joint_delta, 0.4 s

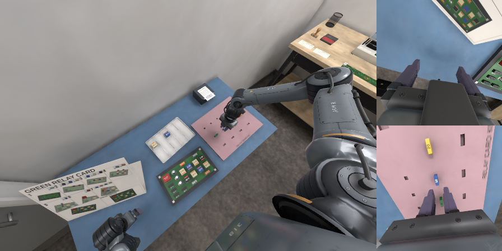R joints 72 70 -115 96 -48 -10 23, 360 -453 936, 0 0 -100, -100 -2 0, 23. L joints -27 4 -5 124 14 -97 2, 275 250 960, 0 0 -100, 17 -99 0, 94. Torso joints 627. Base. Camera 209 -38 1739, 34 -27 -90, -61 -79 0

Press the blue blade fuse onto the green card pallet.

R473490496445534524461500 L500501499500500500501500 B500500500
